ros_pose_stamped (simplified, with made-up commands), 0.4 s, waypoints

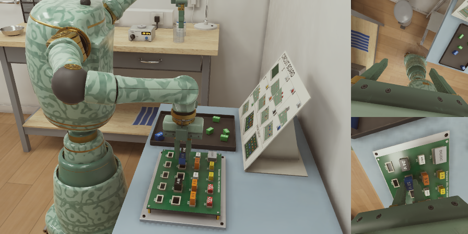R 450 -434 73, 0 0 -100, 100 -9 0, 19. L 428 211 317, 0 0 -100, 0 -100 0, 110. Base. Camera 461 -1265 654, -3 88 -48, 100 4 0
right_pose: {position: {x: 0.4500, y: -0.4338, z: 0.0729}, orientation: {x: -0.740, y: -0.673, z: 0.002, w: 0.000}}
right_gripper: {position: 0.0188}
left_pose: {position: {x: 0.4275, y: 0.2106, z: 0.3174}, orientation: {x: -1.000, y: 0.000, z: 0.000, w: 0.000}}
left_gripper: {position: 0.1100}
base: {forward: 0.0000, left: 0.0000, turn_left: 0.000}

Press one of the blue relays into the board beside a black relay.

right_pose: {position: {x: 0.4503, y: -0.4359, z: 0.0648}, orientation: {x: -0.739, y: -0.673, z: 0.001, w: 0.000}}
right_gripper: {position: 0.0000}
base: {forward: 0.0000, left: 0.0002, turn_left: 0.000}
